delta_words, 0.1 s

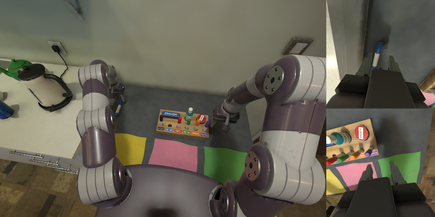R 269 632 348, 0 100 4, 98 1 -18, 50. L -279 739 598, 1 100 1, 99 -1 -10, 47. Base. Head 10 55. Camera 1612, 0 82 58, 100 0 0

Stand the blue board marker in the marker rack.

R right 0 tipaway 0 L left 10 down 23 away 4 tipnear 1 cw 2 close 3 B500500500
